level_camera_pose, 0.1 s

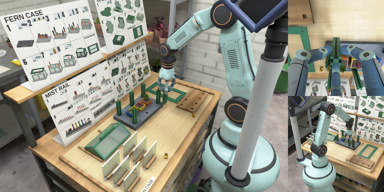R 127 645 985, 1 100 0, -91 1 -41, 19, tips 0 -18 147, 15 9 147, -15 9 146. Base. Camera 810, 0 57 82, 100 0 0
R532661496501600500409501459019t500500500i500500500m500500500 B500500500

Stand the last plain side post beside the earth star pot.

R519660492500600500409500460005t500511495i486490492m512493494
